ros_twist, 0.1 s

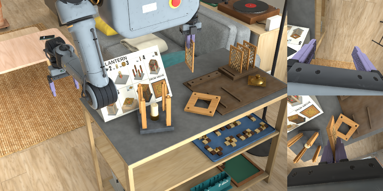R 246 -363 1169, 1 0 -100, -25 -97 0, 10. L 274 280 1131, 0 0 -100, 0 100 0, 94. Base. Camera -991 533 1966, 72 -36 -59, -48 -87 -5

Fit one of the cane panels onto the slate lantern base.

right_twist: {linear: {x: -0.043, y: 0.199, z: -0.003}, angular: {x: -0.01, y: -0.01, z: -0.14}}
right_gripper: {position: 0.007}
left_twist: {linear: {x: 0.000, y: 0.000, z: 0.000}, angular: {x: 0.00, y: 0.00, z: 0.00}}
left_gripper: {position: 0.094}
cmd_vel: {linear: {x: 0.000, y: 0.000}, angular: {z: 0.00}}
